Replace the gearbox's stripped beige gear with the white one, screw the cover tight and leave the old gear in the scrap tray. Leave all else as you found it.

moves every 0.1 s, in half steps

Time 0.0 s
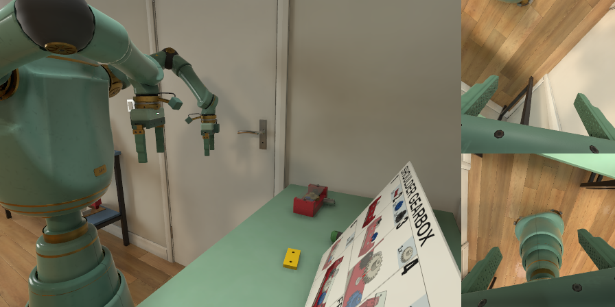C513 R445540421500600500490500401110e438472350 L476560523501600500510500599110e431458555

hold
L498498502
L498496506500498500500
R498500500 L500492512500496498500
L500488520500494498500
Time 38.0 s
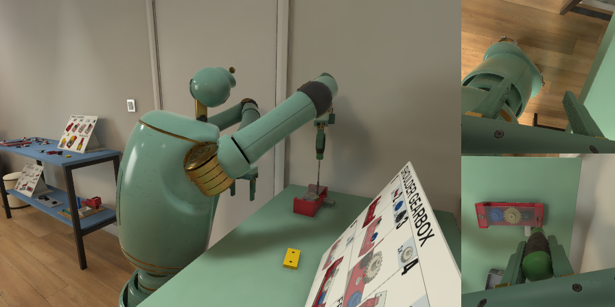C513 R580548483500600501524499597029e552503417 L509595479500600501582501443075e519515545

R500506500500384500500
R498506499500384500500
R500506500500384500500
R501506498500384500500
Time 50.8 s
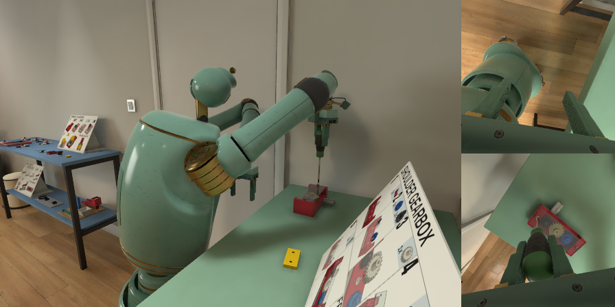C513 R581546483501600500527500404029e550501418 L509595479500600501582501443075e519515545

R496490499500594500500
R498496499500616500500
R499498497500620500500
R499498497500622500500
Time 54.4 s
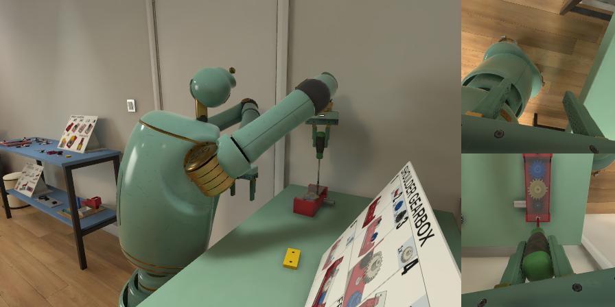C513 R580548482499600500404499526029e551502417 L509595479500600501582501443075e519515545

R501504498500378500500
R500504500498380499500
R500504500500378500500
R500504500500378500500
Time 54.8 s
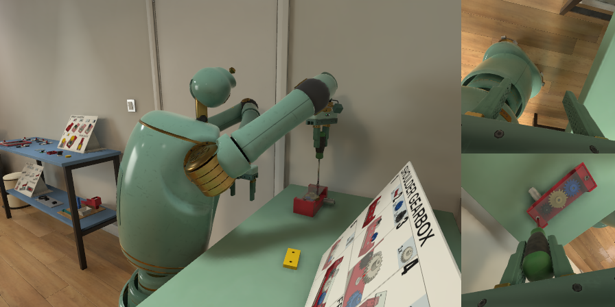C513 R581548482500600499418500443029e550502418 L509595479500600501582501443075e519515545

R500504500500378500500
R500504500498378499500
R502504501498380499500
R502504501497378501500
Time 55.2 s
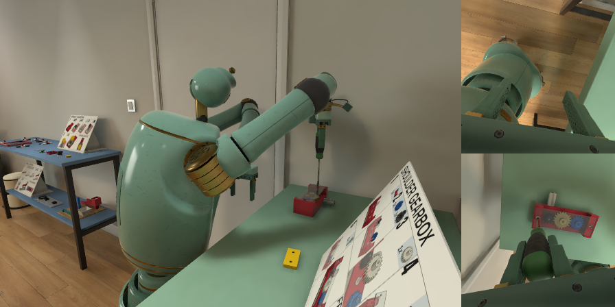C513 R581548483501600500491500400029e550502417 L509595479500600501582501443075e519515545

R500504500500386500500
R498504499500428500500
R500504500498472499500
hold
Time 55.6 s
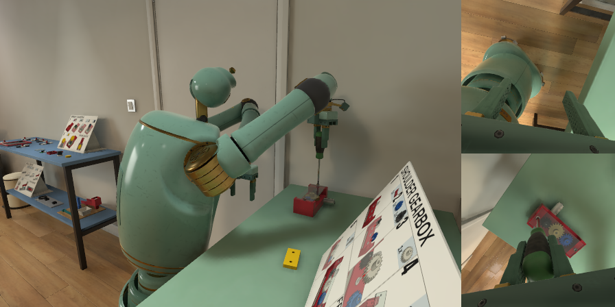C513 R581548483501600500534499406029e550502417 L509595479500600501582501443075e519515545

hold
R498492499500498500500
R499480497500506500500
R499480497500548500500
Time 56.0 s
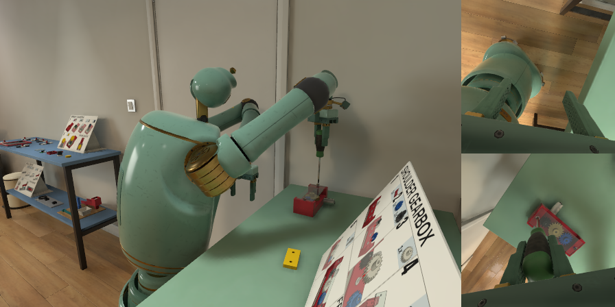C513 R581545483501600500528499404029e550501418 L509595479500600501582501443075e519515545

R498488499500594500500
R498496499500618500500
R498498499500622500500
R496498499500622500500
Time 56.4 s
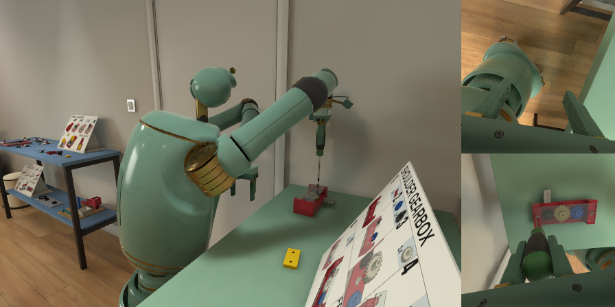C513 R581545483500600499447499415029e549500418 L509595479500600501582501443075e519515545

R496498499500620500500
R498500499500620500500
R498500499500622500500
R498498499500622500500
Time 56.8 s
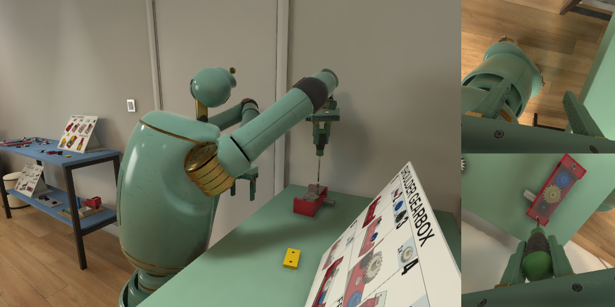C513 R581545482499600499401499488029e549501419 L509595479500600501582501443075e519515545

R498498499501622498500
R496498500501622498500
R496498500500622500500
R497498501500622500500
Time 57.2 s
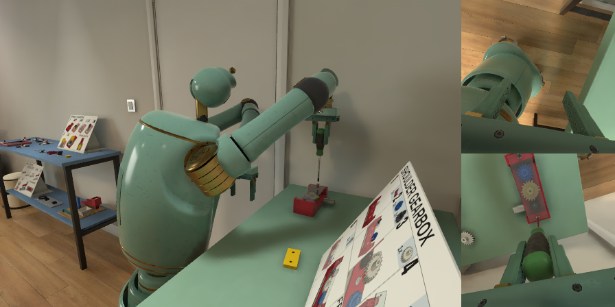C513 R580545483499600500429499570029e550501418 L509595479500600501582501443075e519515545

R499500502500616500500
R498502499500582500500
R498506499500546500500
R498512499500520500500
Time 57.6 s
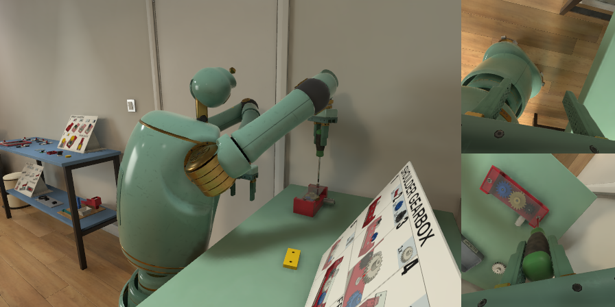C513 R580546483499600500473500596029e550502418 L509595479500600501582501443075e519515545

R498518499500498500500
R498514499500452500500
R499506497500408500500
R501504498500386500500
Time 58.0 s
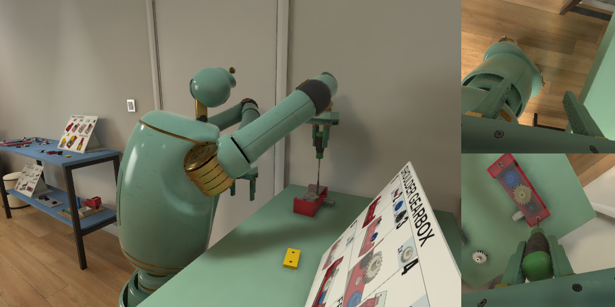C513 R580548483499600500435499576029e551502417 L509595479500600501582501443075e519515545

R501504498500380500500
R501504498498380499500
R500504500498380499500
R502504501498378499500
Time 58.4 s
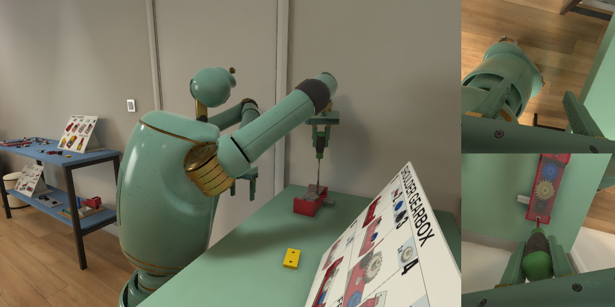C513 R580548482500600499400500500029e551502417 L509595479500600501582501443075e519515545

R503504499499380502500
R503504499500380500500
R500504500500380500500
R500504500498380499500
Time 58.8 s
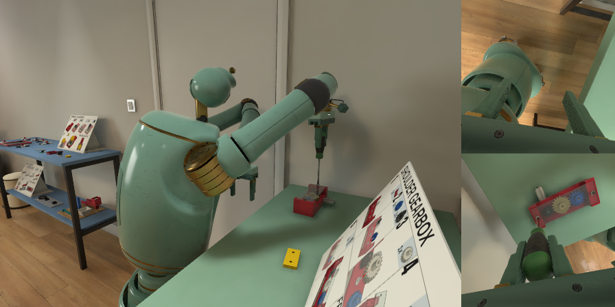C513 R581548482500600499436500424029e550502417 L509595479500600501582501443075e519515545

R500504500498378499500
R500504500500378500500
R500504500500388500500
R500504500498428499500
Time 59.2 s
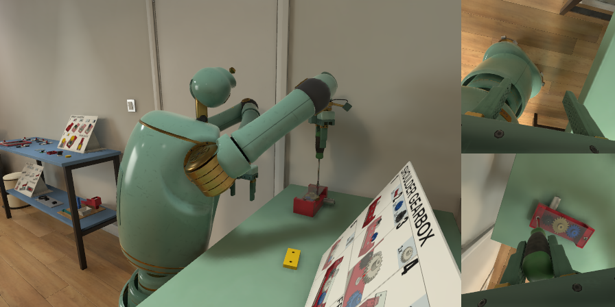C513 R581548483501600500511500401029e550502417 L509595479500600501582501443075e519515545

R500504500498472499500
R500504500
hold
R500502500
R500494500
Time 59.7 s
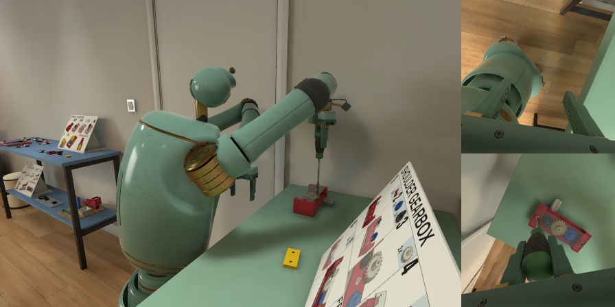C513 R581548483501600500517500401029e550502417 L509595479500600501582501443075e519515545

R500482500
R498472499
R496470499500508500500
R495480496500544500500
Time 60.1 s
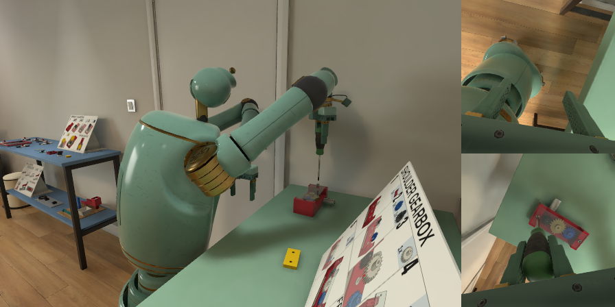C513 R581543483501600500515499401029e549500419 L509595479500600501582501443075e519515545

R495492491500584500500
R489498483500606500500
R483500476500610500500
R479500472500610500500
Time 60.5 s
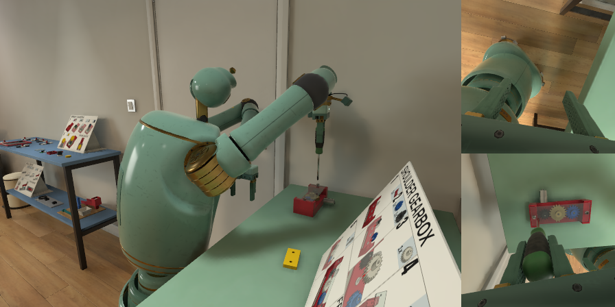C513 R579543480501600499448499415029e549499415 L509595479500600501582501443075e519515545

R476500469500610500500
R473500464500610500500
R471498459502610501500
R467498457502612501500
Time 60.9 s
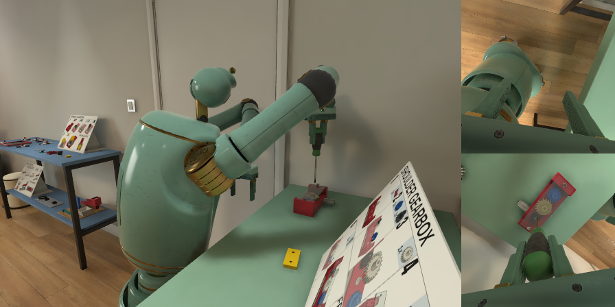C513 R573543472500600499402500479029e549497405 L509595479500600501582501443075e519515546

R467500457499610502500e496492449
R467502457499610502500e494492450
R467502457499610502500
R469502460499610502500
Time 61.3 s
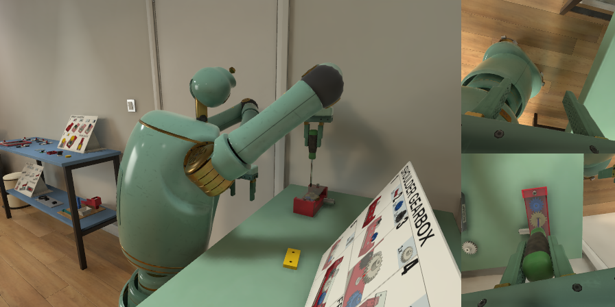C513 R567543463499600500417499556029e549496394 L509595479500600501582501443075e519515546

R470500460499612502500
R472500463500612500500
R475500466500610500500
R479502472499610502500
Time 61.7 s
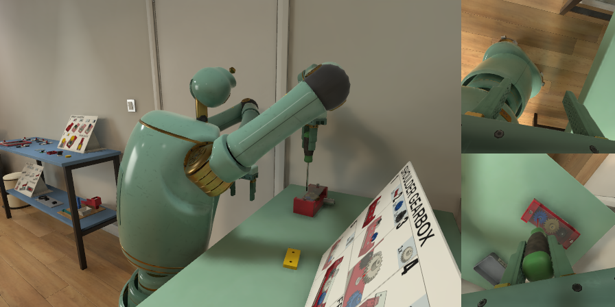C513 R561544455500600501484499599029e547497384 L509595479500600501582501443075e519515546

R485502479499610502500
R489504485497610501500
R493502491499602502500e495496491
R495502496500566500500
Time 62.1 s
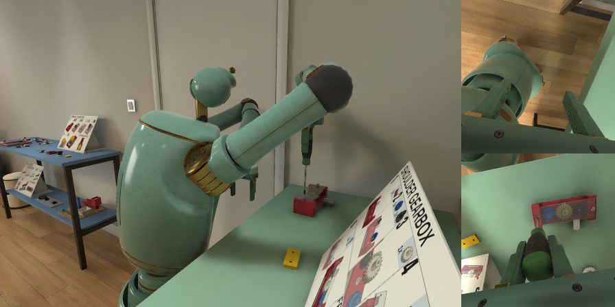C513 R559545452499600501559500581029e546498380 L509595479500600501582501443075e519515545

hold
hold
hold
R501508498500490500500
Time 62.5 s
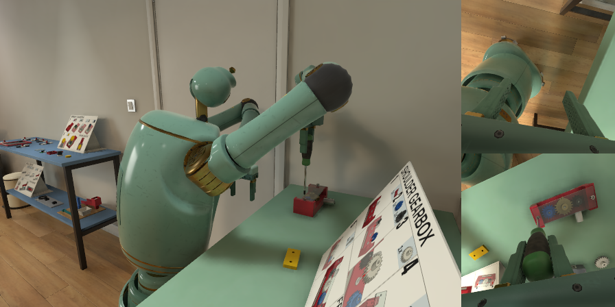C513 R559545452500600501567499574029e546497380 L509595479500600501582501443075e519515545

R501516498500482500500
R501522498500486500500
R500520500500486500500
R498512499500450500500
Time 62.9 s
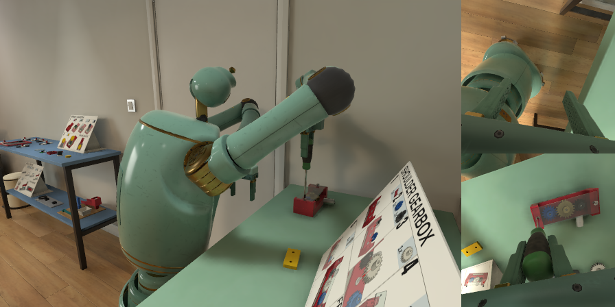C513 R559548451500600501559499581029e547499379 L509595479500600501582501443075e519515545

R499510497500406500500
R501510498499384502500
R501508498499380502500
R499508497500380500500
